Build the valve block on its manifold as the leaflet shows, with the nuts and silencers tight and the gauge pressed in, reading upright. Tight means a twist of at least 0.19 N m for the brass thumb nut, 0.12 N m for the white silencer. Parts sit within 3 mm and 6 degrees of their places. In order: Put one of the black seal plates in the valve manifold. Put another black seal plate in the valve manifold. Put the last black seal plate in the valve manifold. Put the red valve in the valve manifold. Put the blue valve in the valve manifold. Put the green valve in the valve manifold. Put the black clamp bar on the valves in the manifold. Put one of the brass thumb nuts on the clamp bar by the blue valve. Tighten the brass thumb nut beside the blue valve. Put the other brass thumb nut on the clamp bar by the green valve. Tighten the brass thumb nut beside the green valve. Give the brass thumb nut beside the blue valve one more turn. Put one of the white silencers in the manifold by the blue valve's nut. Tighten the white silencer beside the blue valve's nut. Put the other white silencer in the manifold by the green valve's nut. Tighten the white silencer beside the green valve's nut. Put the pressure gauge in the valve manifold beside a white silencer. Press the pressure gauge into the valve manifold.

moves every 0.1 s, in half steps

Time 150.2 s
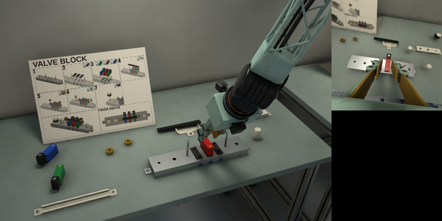C535 R537670462481584551594500535044e608496413

R426462500497488497540
R404494500497484497540
R391510502497484497535
R391508499497482500500
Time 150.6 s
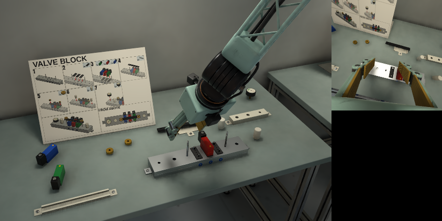C535 R517668462479586546590498544099e604498414

R391510499497480503500
R391510499497480503500
R390510500497480503500
R390508500499478504500
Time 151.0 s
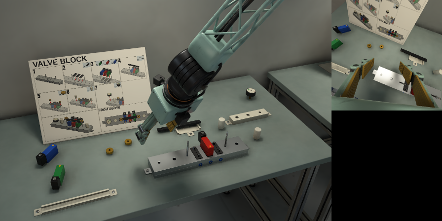C535 R493671462474588541583498556100e593506417

R391510502499478507500
R393508500499478507500
R390510500500478508500
R391510502500478508500
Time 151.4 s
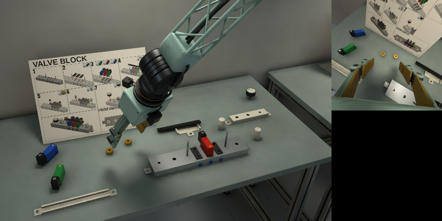C535 R470673462467588535573499568100e582514419

R391510502503476508500
R390508503501476510500
R391510502503478511500
R391510505503478511500
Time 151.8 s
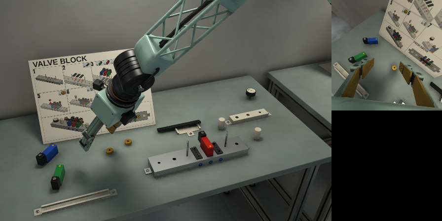C535 R447675462460586530561501579100e571524422

R390510500504476513500
R391508505506478511500
R394508502506478511500
R397510502506478514500
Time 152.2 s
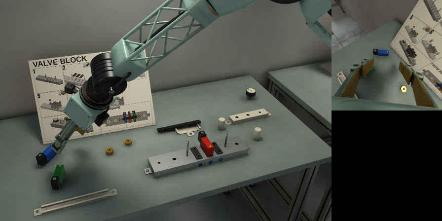C535 R423677461451584526547500588100e560536424

R408510502506482514500
R422512502506484514500
R445514502506488511500
R466516503503492508500
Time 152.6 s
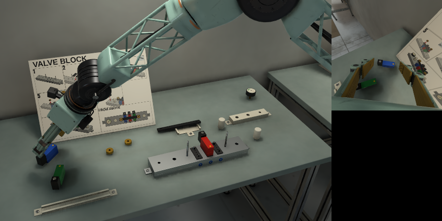C535 R409680461445580523539500592100e553545426

R484514501
R494508503
hold
hold
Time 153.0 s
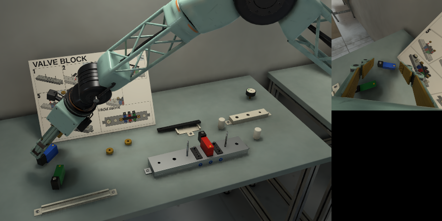C535 R408681462443579523538500593100e551547426

hold
R500506500
R501512499
R503522500500502500500
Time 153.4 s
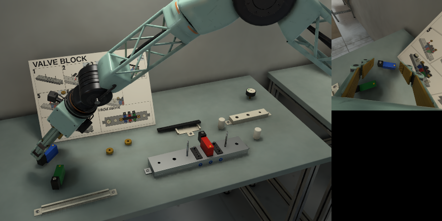C535 R408682462443579523537500593100e551548426

R503528500
R501538499500502500500
R500540500501502501500
R500534500
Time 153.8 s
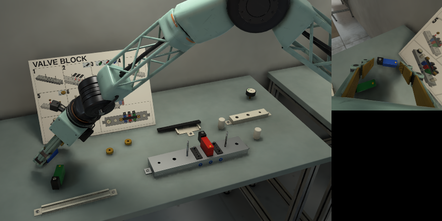C535 R408690462443579524539500592100e549551426

R500526500
R500514500
R500508500
hold
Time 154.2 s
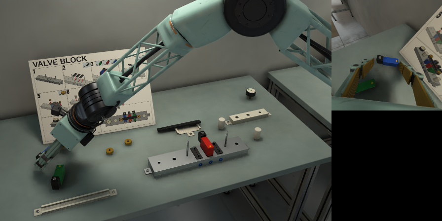C535 R408694462443578524539500592100e547554426

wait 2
R500498500500500500460
R500500500500500500460
R500500500500500500460
hold
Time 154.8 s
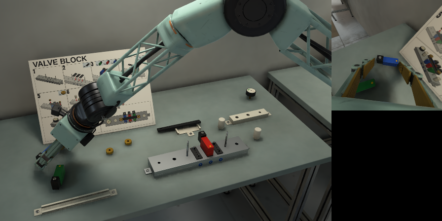C535 R408694462443578524539500592090e547554426

R500500500500500500460
R500500500500500500490
R500500500500500500490
R500500500500500500490
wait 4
R500492500
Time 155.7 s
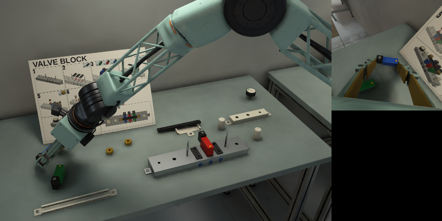C535 R408694462443578524539500592081e547554426

R500482500
R503462500501498499500
R508448500504494499500
R523448500511484497500
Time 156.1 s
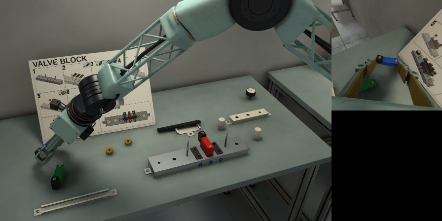C535 R409687462443578524537499593081e550549426

R531456500517474497500
R535472501517470497500
R538484501516468496500
R540494500516468496500
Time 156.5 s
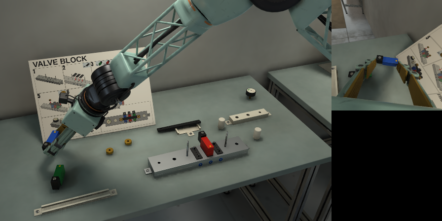C535 R416680462439576521516485598081e557540427

R542494500517468497500
R542496500516466496500
R544498498514466497500
R547500498514466497500
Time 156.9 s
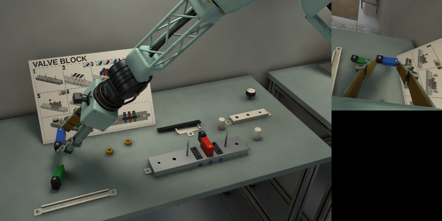C535 R424677462435575515491473596081e563534431

R547500498514466497500
R549502496511466497500
R541496498513466499500
R548502497511464497500
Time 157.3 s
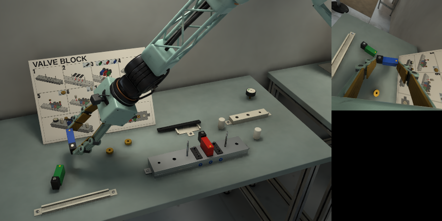C535 R432676463433574507466462586081e569529435

R548498497510464496500
R544496501510464499500
R542496500510464499500
R542494500510464499500
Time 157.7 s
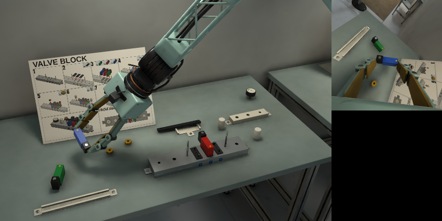C535 R442675462434575496445455570081e574525441

R542494500510464499500
R541494501510464499500
R541494501508462497500
R540494503508462497500
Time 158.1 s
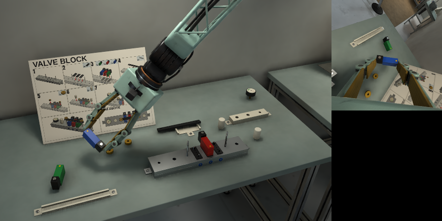C535 R450674462436576486430450551081e579522446

R540494503508464497500
R538492501510464499500
R537492503510464499500
R537492503508464497500
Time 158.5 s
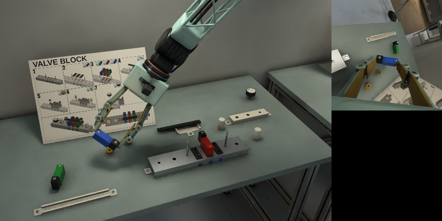C535 R461672462443578474418448523081e583521450

R537494503508464497500
R538494504508462497500
R537494503508462497500
R535492501510464496500
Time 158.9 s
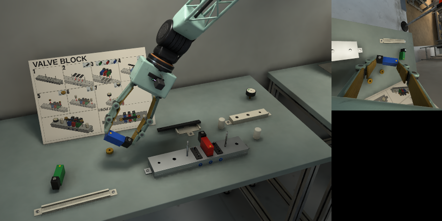C535 R469671463453581466415448495081e585520453

R535492501510464496500
R535492501510464496500
R534494503510464496500
R533492501511464494500
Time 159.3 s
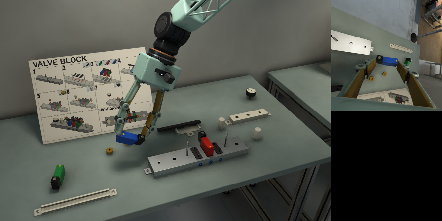C535 R478669463465585461419452468081e586519455

R533492501510464493500
R533492501510464493500
R533494501510464493500
R531492500511464491500
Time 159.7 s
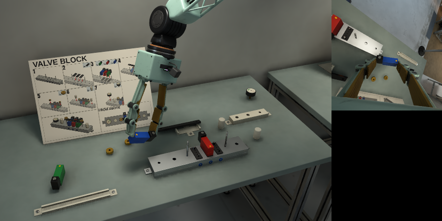C535 R486668463479589461429458443081e586519454

R531492500511464491500
R531492500510464490500
R531494503511464489500
R530494501511464489500
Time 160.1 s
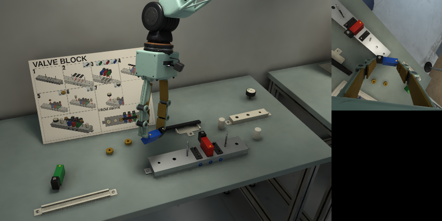C535 R494667463495593465445468423081e585519451

R531494500510464487500
R530494498511466486500
R530494501511466486500
R530492498510466484500
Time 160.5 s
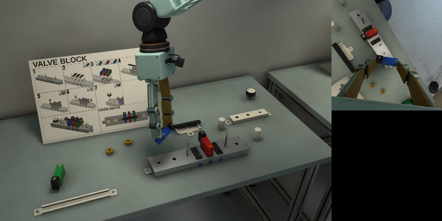C535 R501665464511596473465479409081e583520447

R531494500511466483500
R530494498511466480500
R528494500511466480500
R528496500511468480500
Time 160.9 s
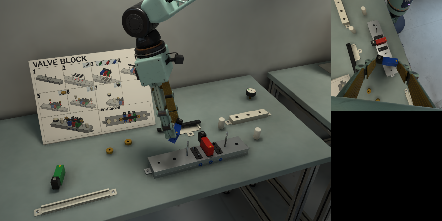C535 R509664464528595486487489401081e579521442

R530496498511468480500
R530496498510470479500
R530498498510470476500
R528502500510470476500
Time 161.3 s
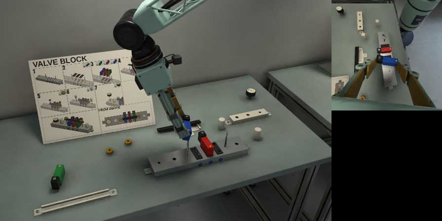C535 R516663465543590501509496400081e575523436

R527508498510470476500
R527522498511472474500
R525536497510474476500
R517556497507482482500
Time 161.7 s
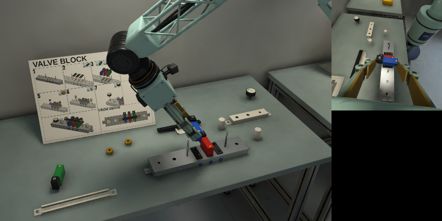C535 R522666465555582515527500404081e568528430

R507568499504490490500
R501560499
R500542497
R499522499
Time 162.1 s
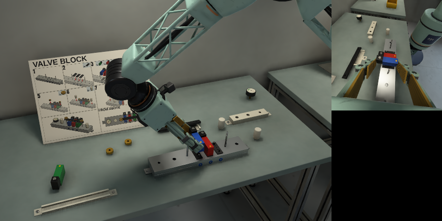C535 R524679465560577521533500406081e560536429

R499510499
hold
hold
R500500500
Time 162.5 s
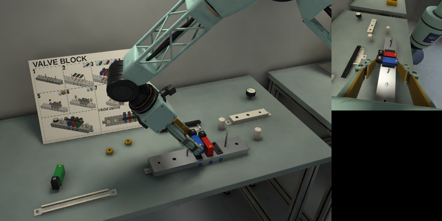C535 R524681465559578521533500406081e560536429

hold
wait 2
R500502500
R500504500
R499506501
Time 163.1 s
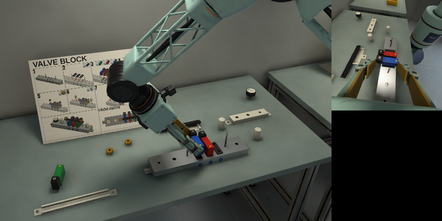C535 R524681465559578521533500406081e560537429

R499508501
R500512500
R501514499
R500512500
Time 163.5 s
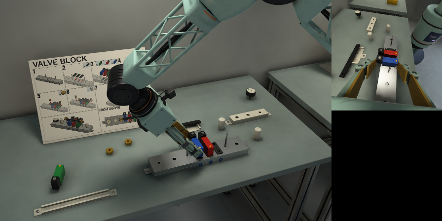C535 R524684465559578521534500406081e559538430

R500510500
R500508500
hold
hold
hold
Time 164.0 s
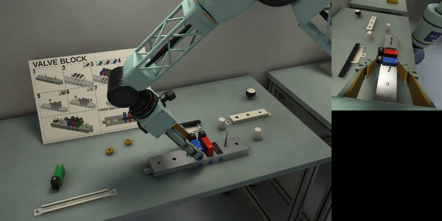C535 R524686465559578521533500406081e558539430

R500502500500498500510
R500502500500500500508
R500502500500500500500
R500500500
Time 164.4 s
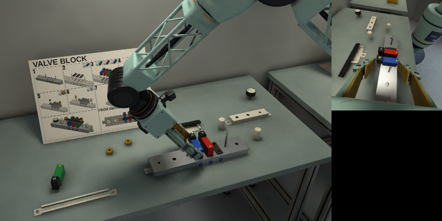C535 R524686465559578521534500406089e558539430

hold
hold
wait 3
R500494500
R497486500500500500511
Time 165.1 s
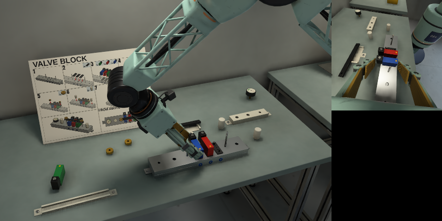C535 R524685465559578521534500406089e559539429

R486470497500502503500
R469462492500502506500
R442470485500504511500
R415486478499506516500
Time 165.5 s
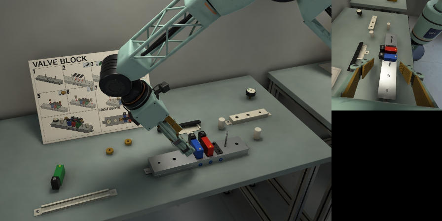C535 R514678462554582520531502405100e560536428

R401498475499508518500
R395500475500510520500
R395502475499508521500
R395504475497508520500
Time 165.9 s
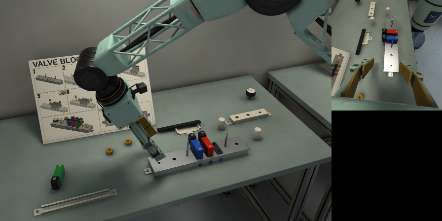C535 R491678457544588516525505403100e555542426

R395502475496508521500
R395504475497508523500
R395502475496508524500
R392502472496508524500
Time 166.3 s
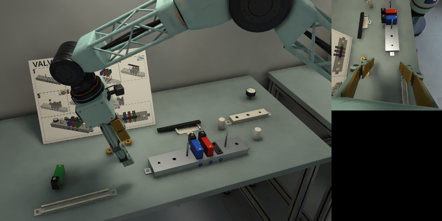C535 R468678451532594511517506402100e549551425

R392502475496508524500
R394502474494508523500
R394502476494508523500
R394504474493508524500
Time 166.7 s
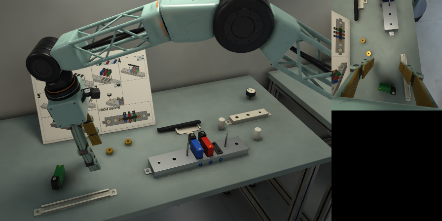C535 R445677445520598506510505401100e542562424

R397504474494508525500
R399504476494508525500
R409504478494506523500
R422508482494504520500
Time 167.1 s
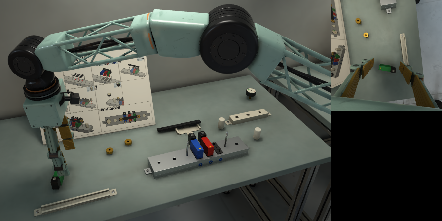C535 R425678440507600502504502400100e536574423

R442514488496502516500
R463516492497502511500
R482512496
R493508499
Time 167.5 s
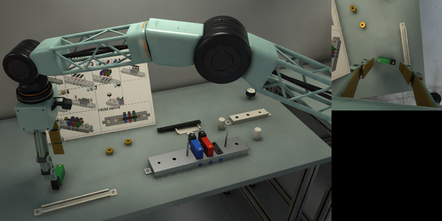C535 R419680438502600501503501400100e533580423

R499504501
hold
hold
hold
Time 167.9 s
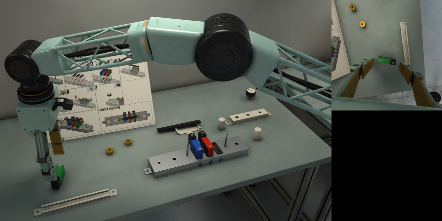C535 R419681438501600500503500400100e534578423

hold
hold
R500506500
R500512500
R500522500499502501500
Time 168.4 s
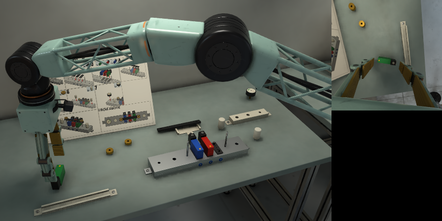C535 R418682438500600500503500400100e534579423

R500530500
R500536500
R500540500
R500532500
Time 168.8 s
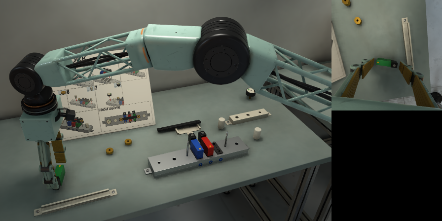C535 R419690438500600500502500400100e533581424

R499522501
R500514500
R500508500
hold
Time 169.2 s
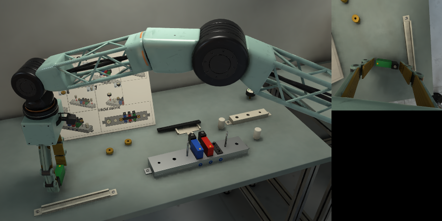C535 R418693439500600500502500400100e532582424

R500500500
R500500500500500500460
R500500500500500500460
R500500500500500500460
R500500500500500500460
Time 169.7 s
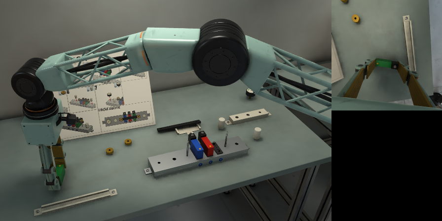C535 R418693439500600500502500400081e532582424

R500500500500500500490
R500500500500500500490
R500500500500500500490
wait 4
R500494500
R500484500
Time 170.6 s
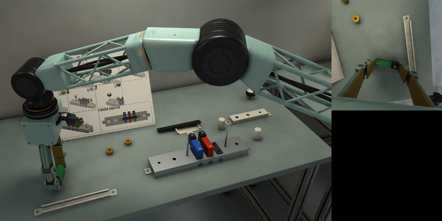C535 R418693439500600500502500400081e533582424

R500464500
R504448501501504501500
R521438504501514504500
R538440510500524506500
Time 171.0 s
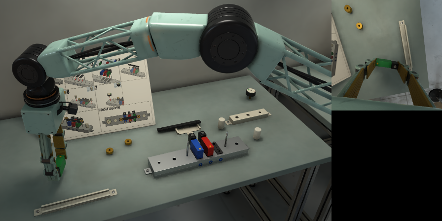C535 R421682439498600501495501400081e536573423

R548454514499528510500
R552476515499532513500
R554488514499534513500
R552486515499532513500
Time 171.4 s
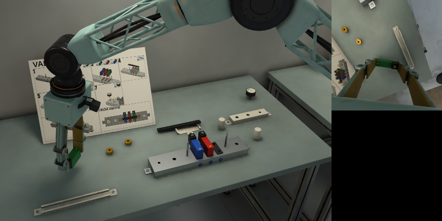C535 R431677442488599501473498404081e550550424

R552486515499530513500
R552488515497532514500
R552488513497532514500
R552488513497530514500
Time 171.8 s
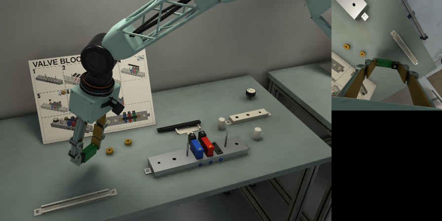C535 R443675445476597504452491413081e563533425

R551488514496530516500
R552490515494532514500
R554490514493532513500
R554490514492530511500
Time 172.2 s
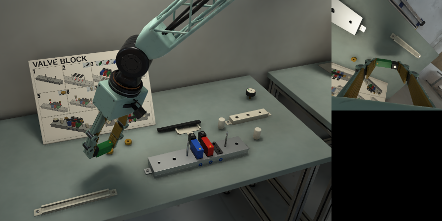C535 R455673449463593507432479430081e575521425

R554488514492530511500
R554488514492532511500
R554490514490532510500
R555490515487532510500
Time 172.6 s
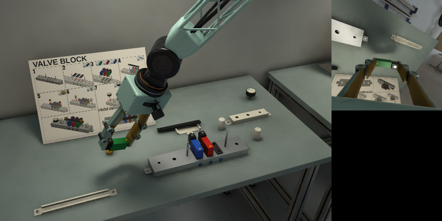C535 R467670452456589510420466450081e585512425

R557490517487532507500
R558490515487532507500
R558490515486532506500
R558490515486532503500
